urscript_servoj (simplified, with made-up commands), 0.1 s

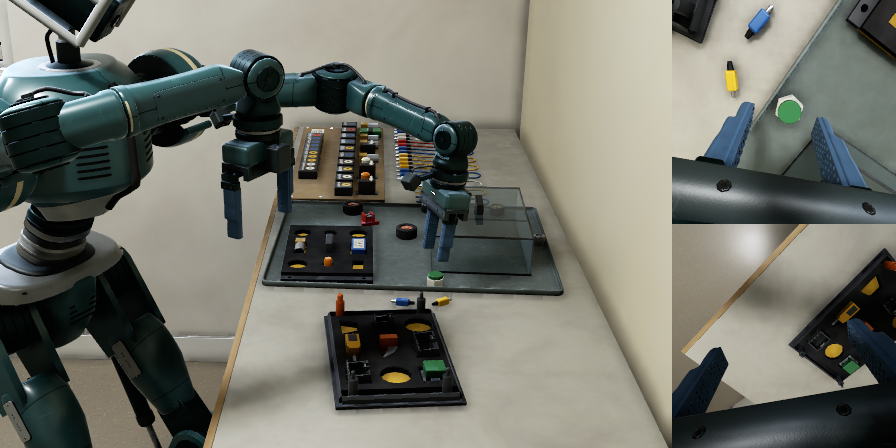R joints 111 22 -92 87 -71 97 -114, 465 -64 269, 0 0 -100, 0 100 0, 110. L joints 90 49 -98 66 101 -85 66, 541 364 82, -8 -11 -99, -77 64 0, 54. Torso joints 355. Base. Camera 1248 -1104 772, -50 79 -37, 85 53 0
right: servoj([1.9338, 0.3864, -1.6035, 1.5184, -1.2391, 1.6908, -1.9948])
right: rq_move(0)
left: servoj([1.5673, 0.8585, -1.7117, 1.1476, 1.7544, -1.4901, 1.1485])
left: rq_move(131)
set_torso([0.355])
set_base([0.000, 0.000, 0.0000])

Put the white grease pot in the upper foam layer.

left: servoj([1.5364, 0.8526, -1.7027, 1.0826, 1.7784, -1.4992, 1.0785])
left: rq_move(160)
set_base([0.000, 0.000, -0.0003])
